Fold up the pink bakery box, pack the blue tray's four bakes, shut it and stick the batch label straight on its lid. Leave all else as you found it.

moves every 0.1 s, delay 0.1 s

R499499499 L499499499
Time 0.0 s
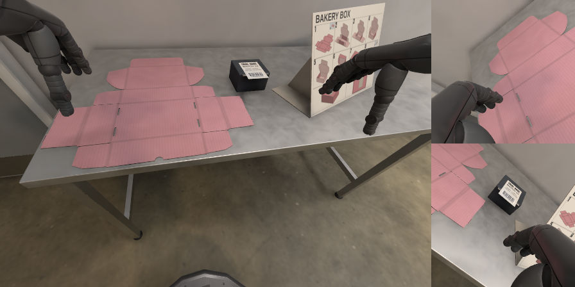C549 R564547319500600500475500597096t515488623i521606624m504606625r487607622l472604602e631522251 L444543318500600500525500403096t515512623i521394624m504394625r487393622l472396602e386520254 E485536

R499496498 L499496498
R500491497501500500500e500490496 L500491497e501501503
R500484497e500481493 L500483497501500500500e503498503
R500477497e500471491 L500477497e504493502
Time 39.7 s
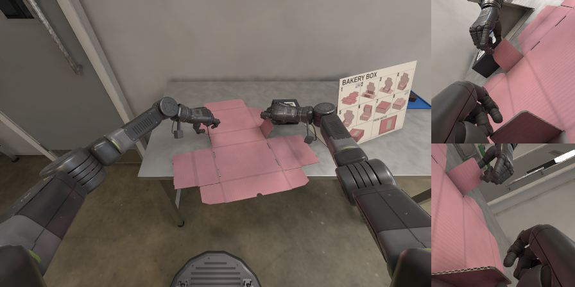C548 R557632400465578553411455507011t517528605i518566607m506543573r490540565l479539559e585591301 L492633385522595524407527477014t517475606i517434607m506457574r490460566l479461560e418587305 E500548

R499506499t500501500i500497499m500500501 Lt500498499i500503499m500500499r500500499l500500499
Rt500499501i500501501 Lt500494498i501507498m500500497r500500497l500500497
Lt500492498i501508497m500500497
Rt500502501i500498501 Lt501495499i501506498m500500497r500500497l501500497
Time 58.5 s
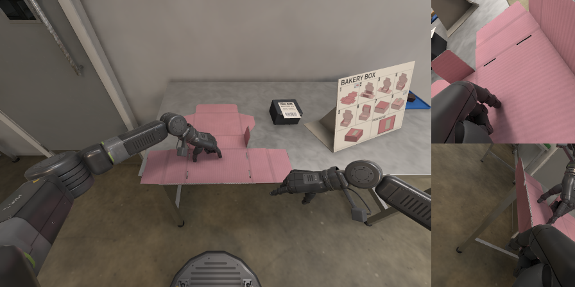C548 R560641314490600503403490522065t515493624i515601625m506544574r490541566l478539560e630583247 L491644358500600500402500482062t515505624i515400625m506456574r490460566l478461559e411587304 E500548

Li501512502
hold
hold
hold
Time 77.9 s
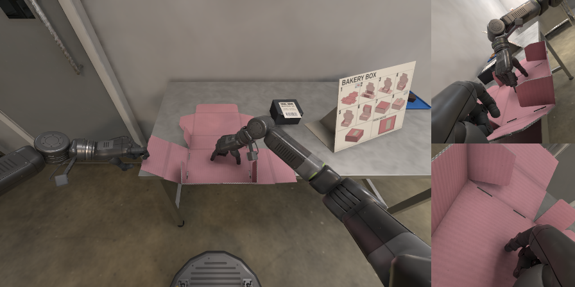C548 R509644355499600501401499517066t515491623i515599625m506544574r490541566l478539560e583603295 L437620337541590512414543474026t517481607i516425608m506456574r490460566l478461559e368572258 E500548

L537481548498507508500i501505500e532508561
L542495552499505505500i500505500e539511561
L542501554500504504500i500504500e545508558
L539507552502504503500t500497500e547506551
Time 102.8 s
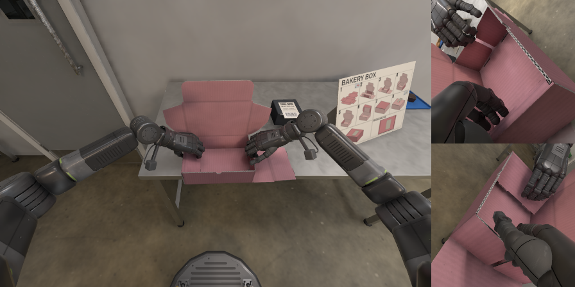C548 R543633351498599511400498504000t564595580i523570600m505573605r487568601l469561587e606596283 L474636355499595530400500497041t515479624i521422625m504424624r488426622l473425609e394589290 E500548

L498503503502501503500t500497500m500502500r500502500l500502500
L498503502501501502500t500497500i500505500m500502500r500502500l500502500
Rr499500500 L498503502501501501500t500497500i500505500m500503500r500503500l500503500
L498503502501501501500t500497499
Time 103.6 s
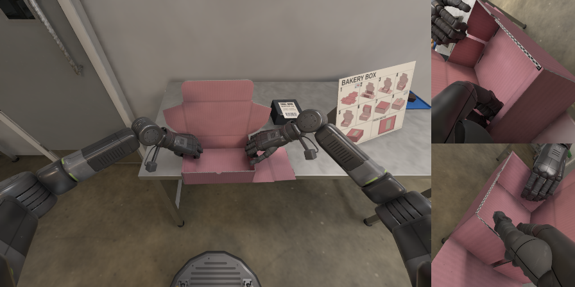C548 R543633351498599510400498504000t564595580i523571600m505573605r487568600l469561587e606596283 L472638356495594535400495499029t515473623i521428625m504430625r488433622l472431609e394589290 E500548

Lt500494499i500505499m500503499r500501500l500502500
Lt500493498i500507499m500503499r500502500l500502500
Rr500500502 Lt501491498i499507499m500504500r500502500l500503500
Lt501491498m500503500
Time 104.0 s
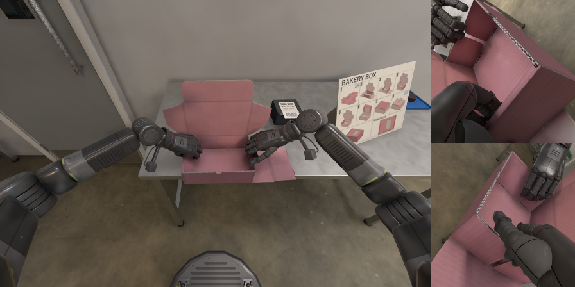C548 R543633351498599510400498504000t564595580i523571600m505573605r487568600l469561587e606596283 L472639356495594534400495500025t515471623i521431625m504432624r488434622l472433609e394589291 E500548

Ri500500502 Lt501490498i499507499m500503500r500501500
L501500500t501488497i500508498m500504499r500502500l500501500
L501501499t501486496i500509498l500501500
L501502498t501485496i500510498m500505499r500502500l500502500
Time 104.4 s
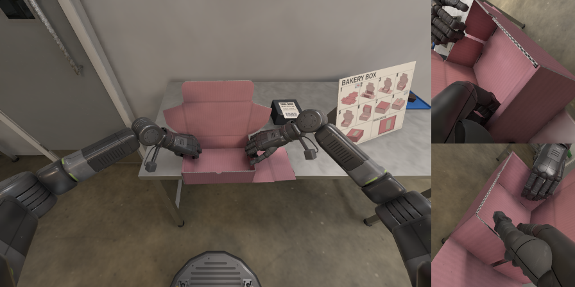C548 R543633351498599510400498504000t564595580i522570600m505573605r488568601l469561587e606596283 L472639356495594535400495500022t515470623i521432625m504434625r488437622l472435609e394589290 E500548

Rr499501501 Lt502483495
L500503498t502482495i500510498
Ri501501501 L500503497t502480494i500511497m500505498r500501500l500501500
L500504497t503479493i500512497m501506498
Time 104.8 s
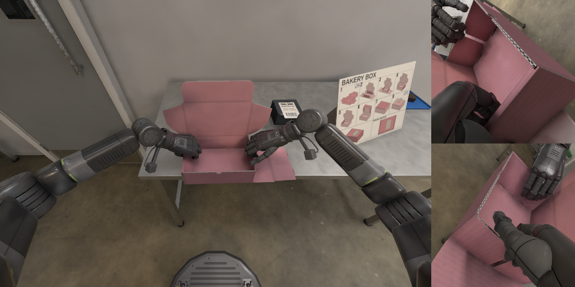C548 R543633351498599510400498504000t564595580i522570601m505573605r488568601l469561587e606596283 L472639356495593535400495500021t515470623i521433625m504435625r488438622l472436609e394589290 E500548

L500504497499500500500t503478493r500504499
L500504497499500498500t503477492i499513496
Rr499500501 L500504496499500496500
Ri501501500 L499504497499501493500t504475491i500513496m500506498
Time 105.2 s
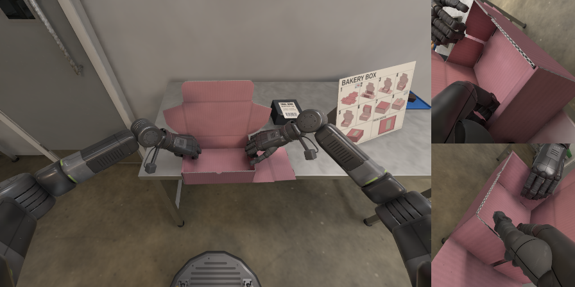C548 R543633351498599511400498504000t564595580i522571601m505573605r488568601l469561587e606596283 L472639356496593535400496499020t514470624i521434625m504436625r487439622l472437609e394589289 E500548

L498504497499501491500
L497504498499500490500t505474490i500514496m500507497r501504499
L497504498499500490500
L497503499499500490500t506474489i499516495m500509496r501506498
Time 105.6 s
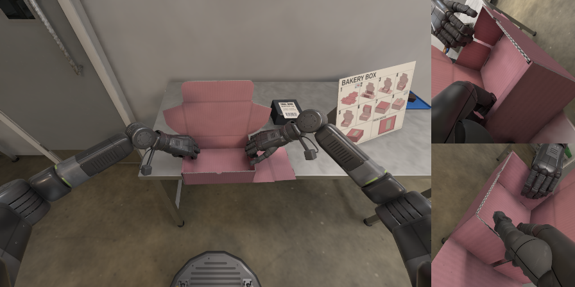C548 R543633351498599511400498504000t564595580i523571600m505573605r487568601l469561587e606596283 L472639356508593535400508500018t514468623i521434625m504435625r487437622l472437609e391591285 E500548

Ri501500501 L497503499499500490500
L497503499499500490500t506474490i500516495m500510496r500507497
L498502499499500491500t507475489r500508497
Rr499501501 Lt507475489l501502499
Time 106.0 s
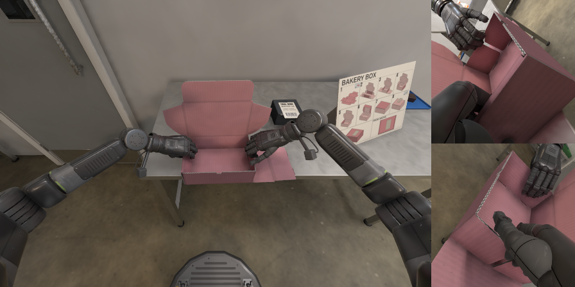C548 R543633351498599511400498504000t564595580i523571600m505573605r487568600l469561587e606596283 L471639356520592535402521500011t513464621i521438625m504438624r487438622l472437609e390594282 E500548

Lt507473488i499515494m501510496r501508497l501504499
hold
Ri501500502 Lt507474488i499513495m501509497r501507497l500504499
hold
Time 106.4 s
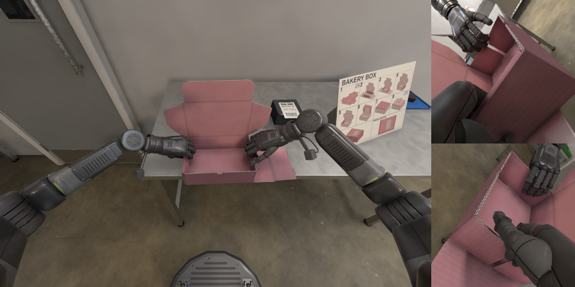C548 R543633351498599511400498504000t564595580i523571600m505573605r487568600l469561587e606596283 L470639355522591535403523500004t514461621i521442623m504441623r487440621l473437609e390594281 E500548

L501502500505499503500t506479492i499509497m500507498r501506498
L501503499511498507500t505486495i499505498m500504498r501505498l500503500
L501505499515497510500t505491498i499502500m500503499
Rr500501502 L501506500515497510500t504494499i500501500r500504498
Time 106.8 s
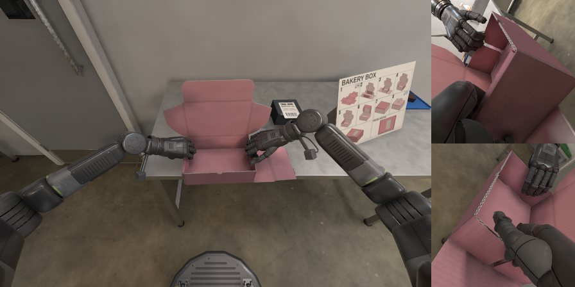C548 R543633351498599511400498504000t564595580i523570600m505573605r487568600l469561587e606596283 L470639356516589543402517501004t515461622i521442624m504441624r488440621l472438609e389593281 E500548

L500507501515497507500t503496500i500501500m500503499
L499507501515497503500t502497500m500502499r500503499e496504489
Ri500501501 L499507502513498501500t501496499m500504499r500502499e497506489
L499507502510499500500t500496499i500501500m500503499e498506491
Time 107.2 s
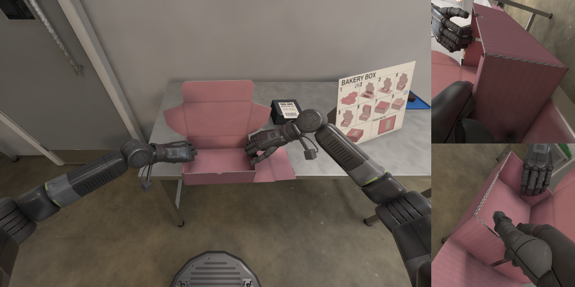C548 R543633351498599511400498504000t564595580i523570600m505573605r487568601l469561587e606596283 L470640356508579560400509500007t518463623i521441624m504441624r488441621l472439609e387594278 E500548

L498510501t498496498
Rr499500501 L498512501504500500500t497496499i500502500m500502500r500501500
L497513500
Ri501500501r499499500 Lt498494498m500501500r500499501
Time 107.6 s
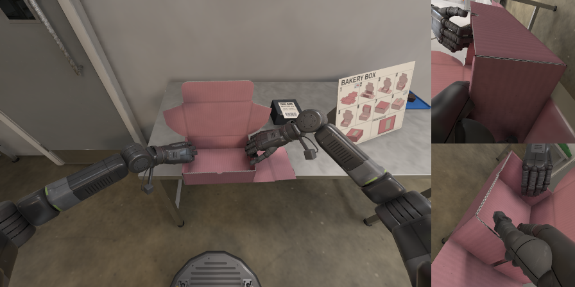C548 R543633351498599510400498504000t564595580i522571600m505573605r487568601l469561587e606596283 L470640357507576564400510500007t518464623i521442625m504442624r487441621l472440609e386595277 E500548

L497512500i500502499
Lt499493498
Rr500501501 Lr500501500
Ri502500501 Lt499495499
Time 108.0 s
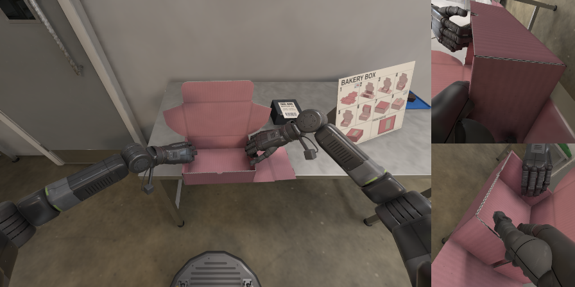C548 R543633351498599510400498504000t564595580i522571600m505573605r487567600l469561587e606596283 L470640357507576564400510499006t517464623i521443624m504442624r487441621l472440609e386595277 E500548

L498510500t500498500i500501500m500501500r500501500
L498507500t500501500i500499500m500499500r500499500l500499500
L498505500t500501500r500498500
Ri501501502 L499503500t500502500i500498500m500498500r500497500l500497500
L499501500t500502500i500497500m500497500r500497500l500497500
R501508498 L499499500501500501500t500505500i500494500m500494500r500493500l500493500
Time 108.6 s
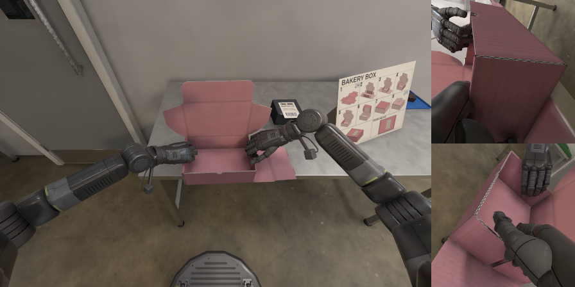C548 R543633351498599510400498504000t564595580i523570600m505573605r488567600l469561587e606596283 L471640357507576565400509500010t517466624i521441624m504440625r487439622l473438609e386595276 E500548

R501504498r499502501 L499494499497500501500t499512500i500488500m500488500r500489500l500489500
R502498497 L499487498491500502500t499503501i500497501m500497501r500498500l500497500
R509489494498502500500 L498479497485501503500t498506501i500495501m500495501r500496500l500495500
R518480491498504504500 L498474495481501503500t499508500i500492500m500493500r500493500l500492500
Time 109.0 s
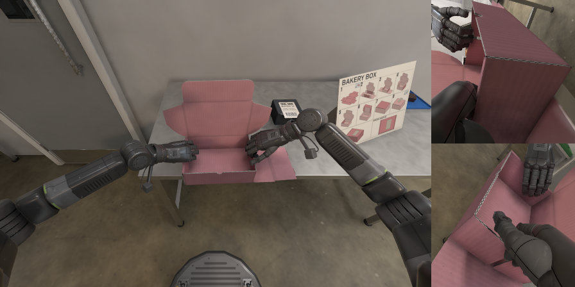C548 R544633351499600510400499504000t564595580i523571601m505573605r487569601l469561587e606596283 L470638356506579561400508499028t516474624i521432625m504431625r487430622l473429609e386594277 E500548

R534473485498508510500i499500499r500499500 L498471493479501502500t499515500i500485500m500486500r500487500l500487500
R546472478498511515500r500499499 L500470492479501501500t500518500i500483500m500483500r500486500l500483500
R556472474497514518500 L500469493480501500500t500516500i500484500m500484500r500485500l500485499
R555474474497513518500i500500499e537478448 L501470493481501499500i500490500r500489500
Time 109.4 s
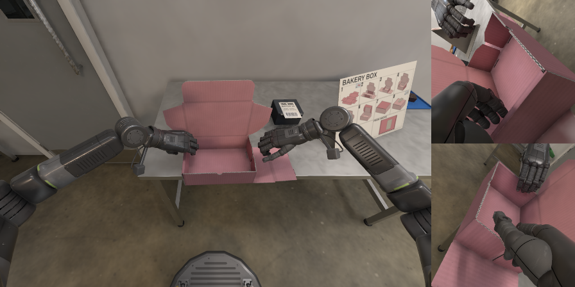C548 R555624345489599507402488514000t564595580i523571601m505573605r487569601l469561587e616592273 L469628353504593537400504499053t515487625i521419625m504419625r487420622l472416610e388586284 E500548

R538482483497509513500 L500480496487500499500
R516491492 L500491498494500500500
hold
L498500500
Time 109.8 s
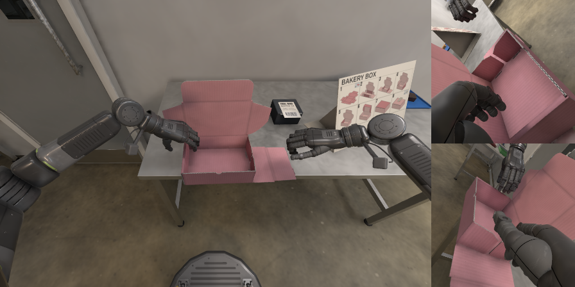C548 R569617338472596507408471527000t564595580i523571600m505573605r487568600l469561587e625586259 L469620351504598520400505499073t515497625i521409625m504409625r487409622l473407608e389583290 E500548

hold
hold
hold
R500499498 L499499498
R500499497 L498499498
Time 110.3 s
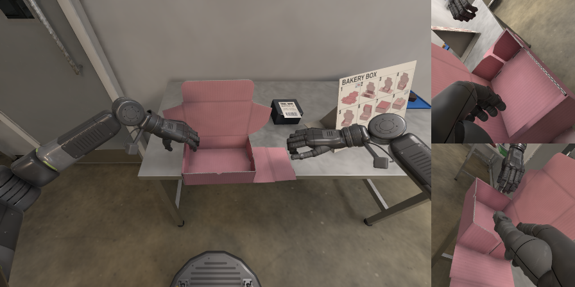C548 R569617338472596506408471527000t564595580i523571600m505573605r487568600l469561587e625586258 L469620351504598520400505499073t515497625i521409625m504409625r487409622l473407608e389583290 E500548

hold
L499499499
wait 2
Rt501499501i500500502
Rt510485510i499504512m500503504r500501502
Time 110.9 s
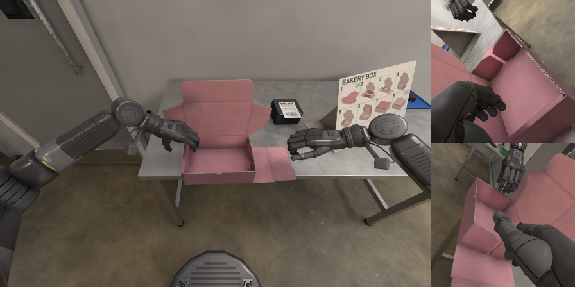C548 R569617338472596506408471527000t564595580i523571600m505573605r487568600l469561587e626586258 L469620350504598520400505499073t515497625i521409625m504409625r487409622l473407608e389582289 E500548

Rt510455529i499517523m499509510r501507510l501503506
Rt487426541i498529521m499523517r501520518l502516517
Rt446410533i499528510m499525514r500531518l503533518
Rt447434517i499516501m500523508r500527510l502535509
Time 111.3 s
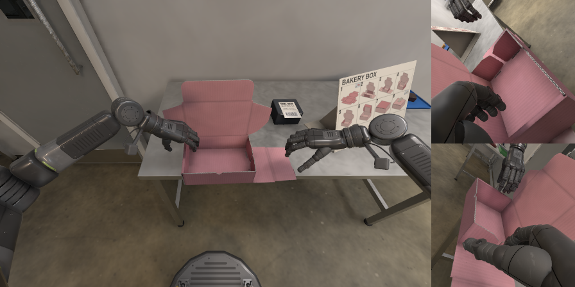C548 R569617338472596506408471527057t556525622i521600625m504594623r488589619l471578605e626586258 L469620350504598520400505499073t515497625i521409625m504409625r487409622l473407608e389582289 E500548

Rt461463501i500506499l501526498
Rt485486497m500505501r500507500
Rt493495498r500504500
hold
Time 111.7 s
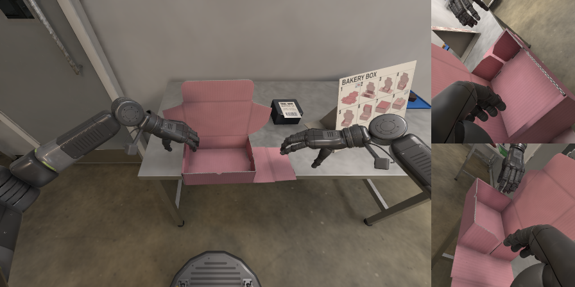C548 R569617338472596506408471527096t517488623i521606624m504606625r487606622l472603603e626586258 L469620350504598520400505499073t515497625i521409625m504409625r487409622l473407608e389582289 E500548

R502501494501502502500 L503499499499499500500
R507506484503505506500e512488472 L511499499496497500500
R512510475505507509500 L519499499494495501500
R515512471505508511500 L522499499493493501500
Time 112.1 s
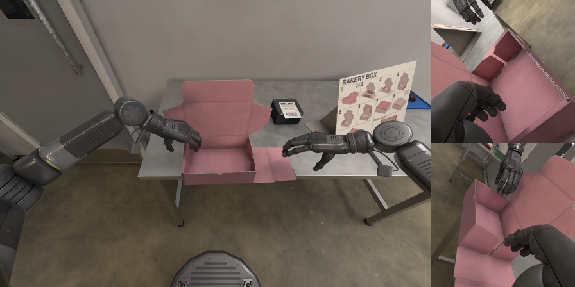C548 R571619334468594510411466530096t516488623i521606624m504606625r487607622l472603603e628585253 L472620350504599517400505496073t515497625i521409625m504409625r487409622l473407608e390583290 E500548

R514514470506508512500 L522500499493493501500
R513521471507509514500e495513451 L521504500493493501500
R512529472509510517500 L521510500493494501500
R512539473510512520500 L520516500493494500500
